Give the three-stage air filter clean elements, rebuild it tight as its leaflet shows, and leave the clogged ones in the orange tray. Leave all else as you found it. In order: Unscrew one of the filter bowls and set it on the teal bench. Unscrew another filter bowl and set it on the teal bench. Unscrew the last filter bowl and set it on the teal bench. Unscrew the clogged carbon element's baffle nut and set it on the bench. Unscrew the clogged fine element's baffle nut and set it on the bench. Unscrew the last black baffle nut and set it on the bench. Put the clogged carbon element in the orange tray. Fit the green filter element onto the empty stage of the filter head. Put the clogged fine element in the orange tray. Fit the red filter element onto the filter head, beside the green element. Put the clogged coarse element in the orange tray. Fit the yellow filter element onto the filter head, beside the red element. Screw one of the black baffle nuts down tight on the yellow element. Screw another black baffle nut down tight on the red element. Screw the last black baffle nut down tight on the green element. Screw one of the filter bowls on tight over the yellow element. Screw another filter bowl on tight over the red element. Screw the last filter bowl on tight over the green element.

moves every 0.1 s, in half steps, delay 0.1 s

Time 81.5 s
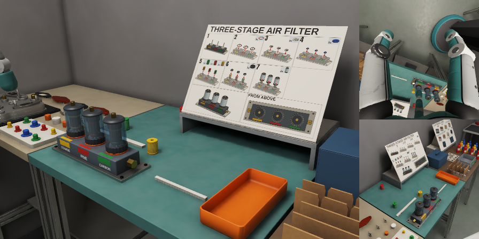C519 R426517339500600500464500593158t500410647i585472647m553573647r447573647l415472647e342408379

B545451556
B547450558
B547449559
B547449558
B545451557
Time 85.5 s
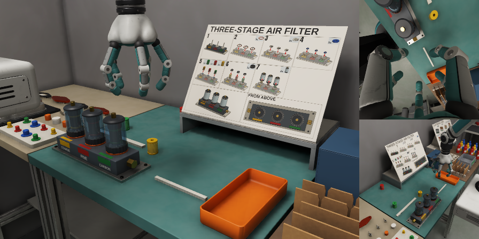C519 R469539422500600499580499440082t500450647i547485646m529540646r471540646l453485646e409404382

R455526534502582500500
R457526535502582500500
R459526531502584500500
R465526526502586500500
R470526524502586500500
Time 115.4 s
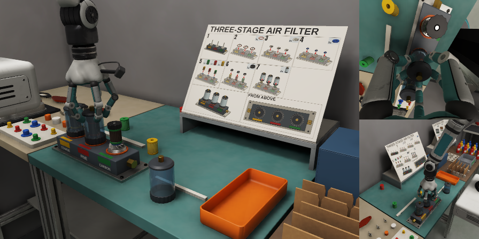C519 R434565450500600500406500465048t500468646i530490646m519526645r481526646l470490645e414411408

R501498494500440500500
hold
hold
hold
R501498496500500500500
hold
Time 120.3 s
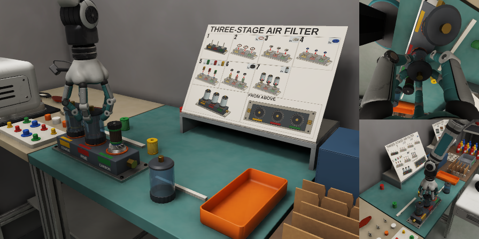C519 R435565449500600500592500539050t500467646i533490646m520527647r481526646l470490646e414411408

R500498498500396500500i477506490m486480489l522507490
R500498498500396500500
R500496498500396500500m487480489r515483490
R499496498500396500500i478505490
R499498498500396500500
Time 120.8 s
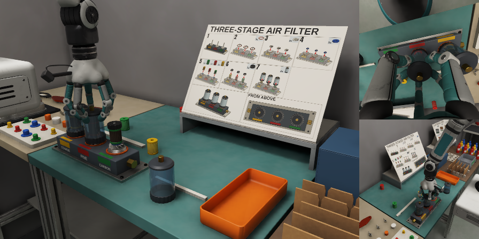C519 R435565449500600500518500598048t500469646i531491646m519527646r481526646l470491646e415411408

R499498498500396500500
R499498496500396500500
R499498496500396500500
R499498496500398500500
R499498496500398500500
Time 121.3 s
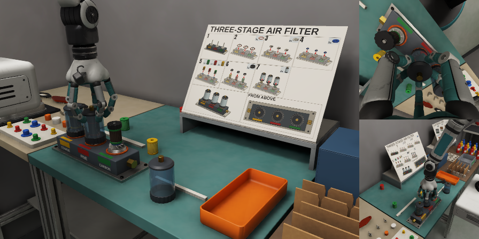C519 R435565450500600500428500569048t500469646i531491646m519527646r481526646l470491646e414411408

R499498496500396500500r516484490l522506490
R499498496500396500500
R499498494500396500500
R499498494500396500500
R499498494500396500500
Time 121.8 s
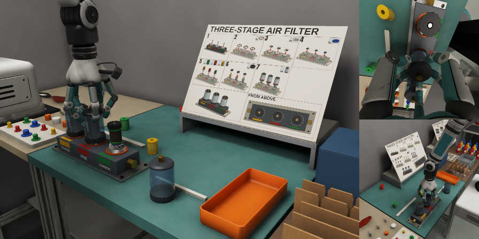C519 R434565450500600500402500478048t500469646i531491646m519527646r481526646l470491646e414411408

R499498494500398500500
R499498494500432500500
R501498494500474500500
hold
hold
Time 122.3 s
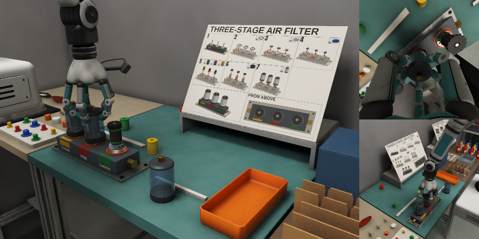C519 R434565450500600500432500426048t500469646i531490646m519527646r481526646l470490646e414411408

R501498496500500500500
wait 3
R500498498500500500500
hold
Rm487481490r516485490
hold
R501498496t500513495i482505493m489484493r513487493l518504492
R501498496500502500500t500505499i493502498m496494498r505495498l507502498
R501498494500506500500t500499500i499500500m499500500r499500500l500500501
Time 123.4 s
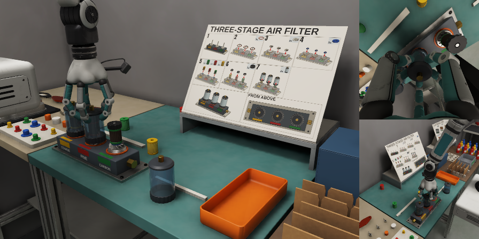C519 R434565450500600500433500426048t500469646i531490646m519527646r482526646l471491646e414411408

R501498494500506500500i500500499m500501500l499500500
R501500494500506500500t500499499i501500499r500500499
R499500496500508500500m501501499r500501499l500499499
R499498496500512500500t500498499i503500500m502502499r499502499l499499499
R501498496500544500500t500496500i504499500m502503500r498503500l497498499
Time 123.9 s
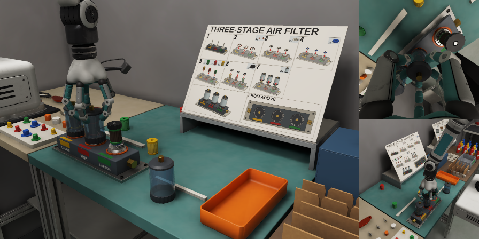C519 R434564450500600500429500430053t500466646i533489646m520528646r480528646l468490647e414411408

R501498496500582500500
R500498498500598500500t500498500i501500500m500501500
R500498498500602500500
R500500498500604500500l499500500
R500500498500602500500i500499501m501500501r500501501l499500501
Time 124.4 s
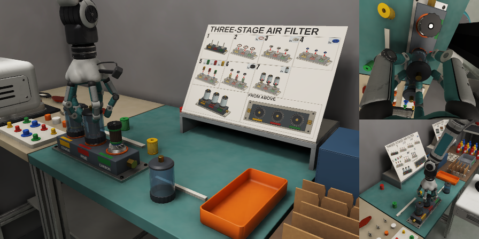C519 R434564449500600500400500494059t500462646i536489646m522531646r478530646l465489646e414411408

R500498498500602500500
R500498498500604500500t500499501
R500498498500602500500
R501498496500602500500
R501498496502602500500
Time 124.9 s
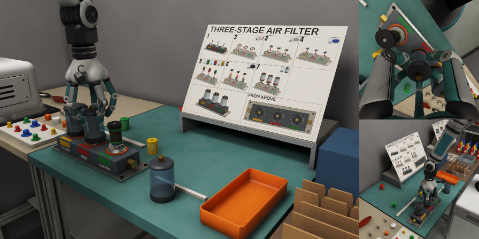C519 R434564450500600500439500579061t500461647i536488647m523531647r478531647l464488647e414411408

R501498496502602500500
R500498498500604500500r499500500
R500500498500604500500
R500500498500602500500
R501498496500602500500
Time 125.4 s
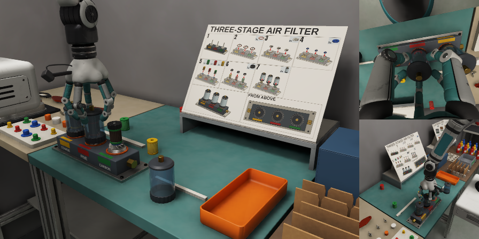C519 R434564450500600500532500595061t500461647i536488647m523531647r477531647l464488647e414411408

R501498496502602500500
R499498496502602500500
R499498498500604500500
R500498498500594500500
R500498498500554500500
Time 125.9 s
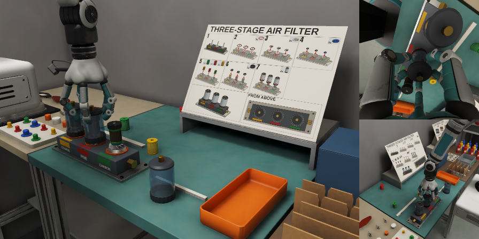C519 R434564449500600500597500526061t500461647i536488647m523531647r477531647l464488647e414411408

R501498496
R501500496502502500500
hold
hold
R500498498500496500500t500503500i498501500m498498500r502498500l502500500
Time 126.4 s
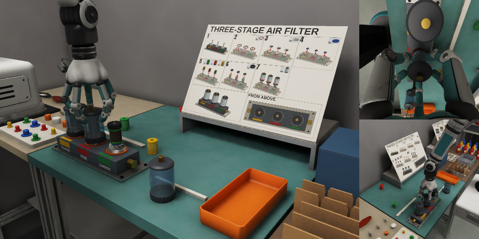C519 R434565449500600500600500502061t500461647i536488647m523531647r477531647l464488647e414411408

R500498498500492500500t500506500i495502500m496495500r503496500l505501500
R500498498500492500500t500506500i495502500r503496500
R501498496500488500500t500506500i495502500m496495500r503496500l505502500
R501498496500478500500t500505500i495502500m499499499r503496500l505502500
R501498496500462500500t500504498i495501498m497495497r503496498l504502498
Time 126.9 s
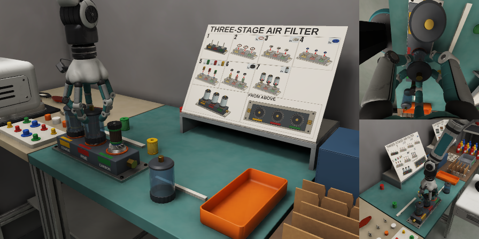C519 R434564450500600500600500509052t500467647i532490647m520527648r480528647l468489647e414411408

R501498496500434500500t500510495i487504494m491487493r508489494l512504494
R500500498500410500500t500516493i479506490m486480490r513483490l520507491
R500498498500398500500t500517493i477507489m485479489r514481490l521508490
R501496496500396500500t500517493m486480489r514482490
R501496496500396500500
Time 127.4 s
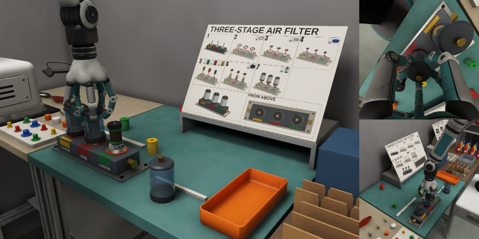C519 R434565450500600500573500569048t500468646i530490646m519526646r481526646l470490646e414411408

R500496498500396500500
R500496498500396500500
R500496498500396500500
R500498498500396500500
R500498498500396500500
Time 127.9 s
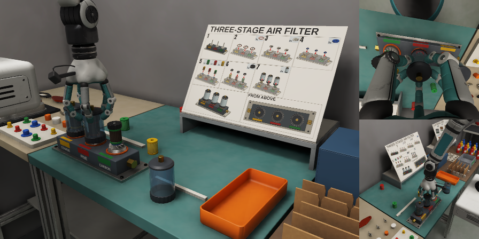C519 R434564449500600500482500598048t500469646i530491646m519526646r481526646l470490646e414411408

R499496498500396500500
R499496498500396500500
R499496496500398500500
R499496496500398500500
R499496496500396500500
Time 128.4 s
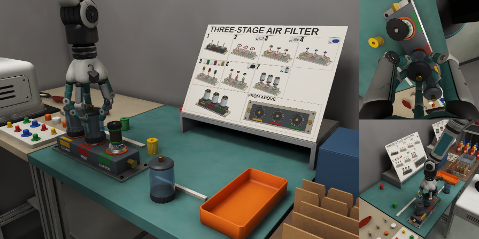C519 R434564449500600500408500540048t500469647i530490646m518526646r481526646l470490646e414411408

R499494496500396500500
R499494496500396500500
R499494498500396500500
R500496498500406500500
R500496498500444500500
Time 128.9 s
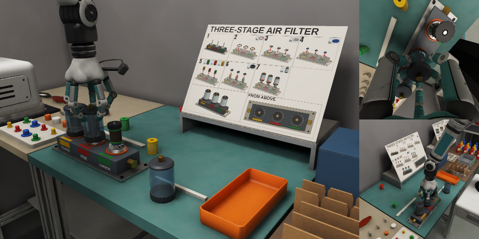C519 R434564449500600500416500445048t500469646i530490646m519526646r481526646l470490646e414410407

R501498496
hold
hold
R500470498
R500442498
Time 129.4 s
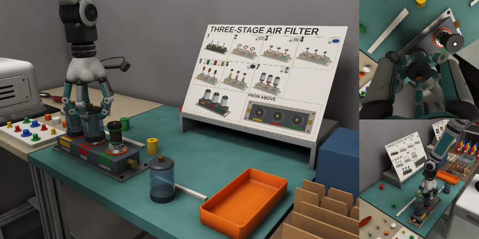C519 R434563449500600500432500427048t500469646i530490646m519526646r481526646l470490646e414410407

R501420496
R503412495500504500500
R512426493500526502500
R524452487500552502500
R547472476500578500500
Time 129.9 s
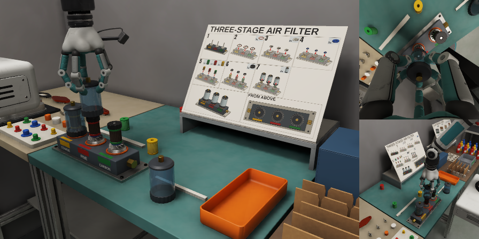C519 R435544449500600500426500433048t500469646i530490646m519526646r481526646l470490646e405404389

R568484467500594500500
R582494458500600500500
R589502456498602500500
R591510454498604500500
R593514455500604500500m487480490r513481490l521509490
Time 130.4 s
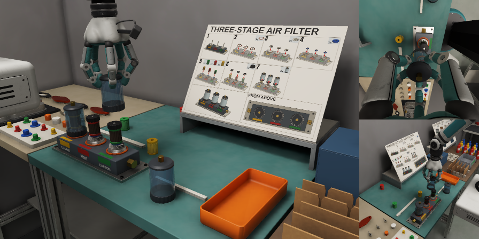C519 R453540440499600500401499512048t500469646i530490646m519526646r481526646l470490646e408404387

R591516454500602498500
R591518454499602498500
R589522454498604500500
R589526454498604500500
R587532455499602498500
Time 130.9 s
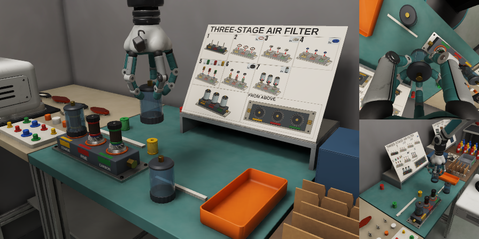C519 R478545429499600501456499590048t500469646i530490646m519526647r481526646l470490646e422407390

R584538459499602498500
R577550461499602498500
R571562464500602500500
R557574470500602498500
R543580477499600498500
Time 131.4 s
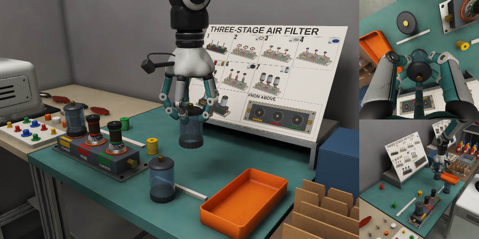C519 R501558418499600500550500587048t500469646i530490646m519526647r481526646l470490646e442416393

R524576485499586498500
R510564492500566498500
R500544498500536498500
R498526500
R498512500
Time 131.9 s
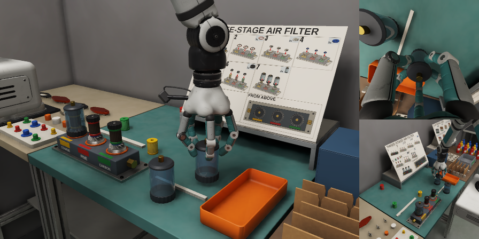C519 R508576415500600500594500535048t500469646i530490646m519526647r481527646l470490646e456428396

hold
hold
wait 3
R498498501r512480489l521507490
hold
hold
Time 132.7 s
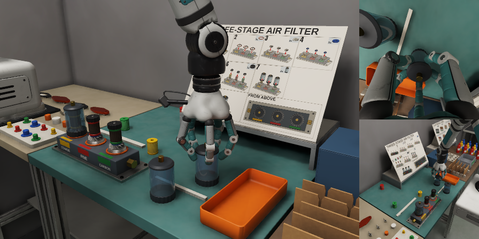C519 R508578415500600500594500535048t500469646i530490646m519526647r481526646l470490646e457429397

hold
Rt500509497i489504496m493490496r507490496l511504496
R499498498500496500500t500501500i499500500m500499500r501500500l501500500
R499498498500494500500t500499500i501500500m501500500r500501500l499500500
R499498498500496500500m500500499
Rt500499499i500500499m500500499r499500499l500500499
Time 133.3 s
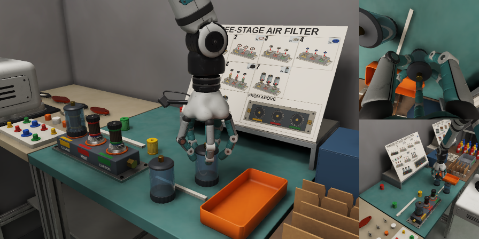C519 R508578415500600500593500537051t500467647i532490647m520527647r480528647l468489647e457429397

R498498500500498500500i500500499m500501500l499500500
Rt500495500i504499500m503504500r497503500l496499500
Rt500495500i505498500m503504500r497504500l494498500
Rm502503500l496499500
R499492498t500499500i502499500m501501500r499501500
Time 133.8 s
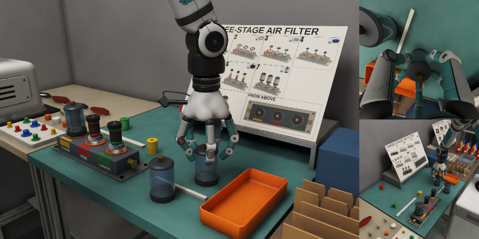C519 R507578415500600500592500538059t500463647i535489646m522530647r478530646l465488646e457429397

R499460498t500497500i504499500m502503500r498503500l497499500
R496428501500504500500t500493500i506498500m504505500r496505500l493498500
R481422510500516500500t500490500i509497500m506508500r495508500l491497500
R460432519500530500500
R432446535500544500500
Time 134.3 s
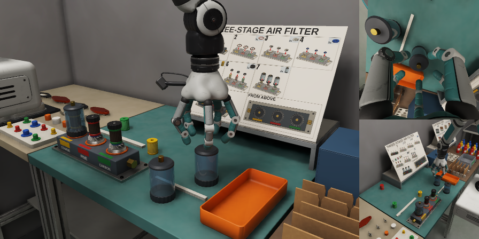C519 R506566416500600500594500533074t500455647i542486646m526536647r473536646l457486646e449421395

R410456550500554500500
R396464557502560500500
R391472558501560502500
R391480558501560502500
R391484560502560500500
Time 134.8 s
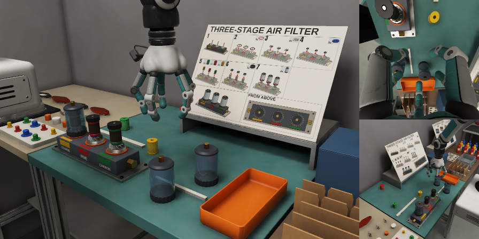C519 R482555429501600500599499483082t500451647i546485646m529540647r471540646l454485646e429411395

R391484560502560500500
R391484560501560502500
R391484558501560502500
R391484558501560502500
R391486560501558502500
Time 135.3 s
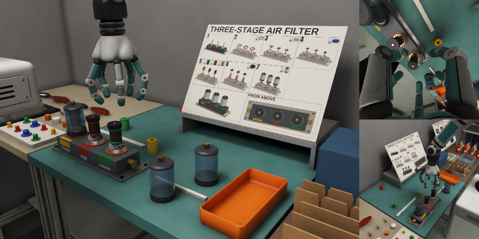C519 R452550446501600500574499432082t500451647i546485646m529540647r471540646l453485646e414407396

R391490560501558502500
R396498557501560502500
R405506551501560502500
R431518537501550502500
R459524523501538502500
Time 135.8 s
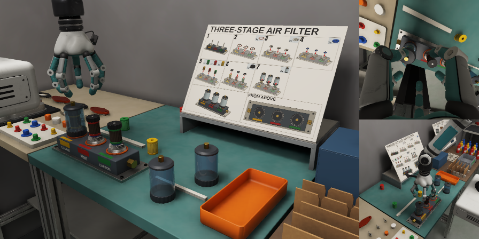C519 R423549461501600499526499403082t500451647i546485646m529540647r471540646l453485646e405407400

R483518512501522502500
hold
R499500498502500500500
R499498496
hold
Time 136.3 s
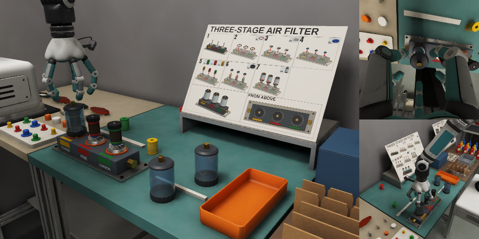C519 R417553464500600500508500400082t500451647i546485646m529540647r471540646l453485646e405408405

hold
hold
R503498497
hold
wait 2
R501524496t500503500i497501500m498497500r501497500l503501500
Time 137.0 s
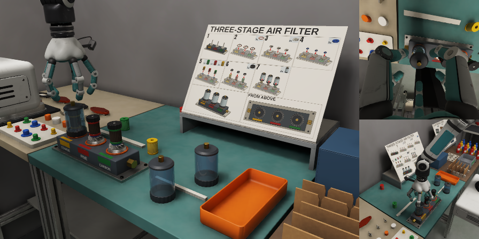C519 R417553464500600500508500400082t500451647i546485646m529540647r471540646l453485646e405408404

R501546496t500507500i494502500m496494500r504495500l506502500
R500552498t500510500i491503500m494492500r506492500l509503500
R500546498t500511500i489503500m493491500r507491500l511504500
R501530496t500511500i489504500m493490500r507491500l511504500
R501512496i489503500m494491500r506491500l511504500
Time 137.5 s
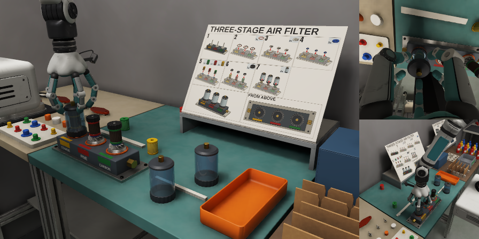C519 R417563464500600500508500400064t500461647i538488647m524532647r477533646l462487646e407412414

Rt500505498i494502498m496494497r503495498l506502498
Rt500509496i489504495m492490494r507490495l512504495
R500500498t500515493i481506490m488484490r512483490l520506490
Rt500516494i481506491m487483491r512483491l521507491
Rt500515494m488484491l520506491
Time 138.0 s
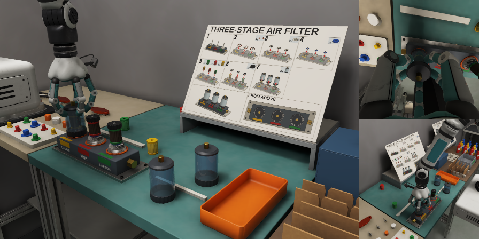C519 R417565464500600500508500400049t500468646i530490645m519526646r481527646l468490646e407413416

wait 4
R499496496
hold
hold
R499496498500478500500
R499496498500452500500
R501496496500426500500
R501496496500406500500
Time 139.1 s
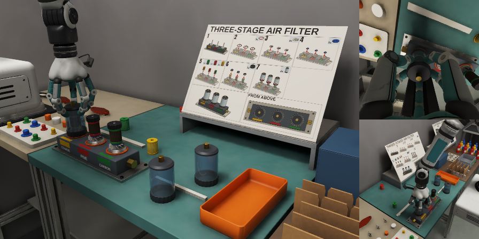C519 R417565464500600500532500405048t500468646i530491645m519525646r481527645l469490646e407413416

R499496496500398500500
R499496496500396500500
R501496496500396500500
R501496496500396500500
R501496496500396500500
